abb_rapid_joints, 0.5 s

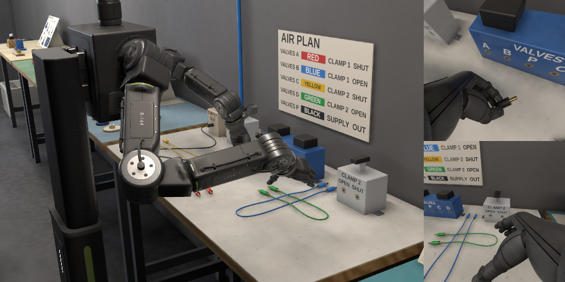R joints -36 40 37 115 87 -58 6, 360 -381 153, 11 64 -76, 99 -17 0, 81, tips 13 -10 103, 18 89 104, 3 90 105, -11 90 102, -24 88 86. L joints 70 25 -103 96 50 -65 146, 487 12 61, -3 -58 -81, -54 -67 50, 7, tips 12 -30 104, 20 -50 106, 6 -49 105, -8 -35 47, -18 -35 43. Torso joints 860. Base. Camera -376 -1428 688, 42 85 -32, 89 -46 -5
T_ROB_R: MoveAbsJ [-35.7,39.5,36.8,115.1,86.7,-57.7,6.4], vmax, fine, tool0;
T_ROB_R: g_MoveTo 80.6;
T_ROB_R: Set_thumb [12.6,-10.4,103.3];
T_ROB_R: Set_index [17.7,89.0,104.3];
T_ROB_R: Set_middle [3.3,89.6,105.3];
T_ROB_R: Set_ring [-10.5,89.9,102.2];
T_ROB_R: Set_little [-23.6,87.9,85.7];
T_ROB_L: MoveAbsJ [69.8,25.0,-103.2,96.3,50.3,-65.0,146.1], vmax, fine, tool0;
T_ROB_L: g_MoveTo 6.9;
T_ROB_L: Set_thumb [11.8,-30.0,104.5];
T_ROB_L: Set_index [20.1,-49.8,105.8];
T_ROB_L: Set_middle [5.9,-49.2,104.8];
T_ROB_L: Set_ring [-8.3,-35.4,47.0];
T_ROB_L: Set_little [-18.3,-34.8,42.8];
Set_torso [860.3];
Set_base [0.0,0.0,0.0];

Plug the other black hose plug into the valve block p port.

T_ROB_R: Set_thumb [12.5,-10.3,103.3];
T_ROB_L: MoveAbsJ [67.4,24.6,-96.9,97.3,56.8,-69.8,164.4], vmax, fine, tool0;
T_ROB_L: g_MoveTo 0.0;
T_ROB_L: Set_thumb [14.5,-48.2,97.4];
T_ROB_L: Set_index [18.1,-39.0,101.9];
T_ROB_L: Set_middle [5.1,-41.2,101.0];
T_ROB_L: Set_ring [-8.3,-35.5,46.8];
T_ROB_L: Set_little [-17.8,-34.1,43.5];
Set_base [0.1,0.0,0.0];
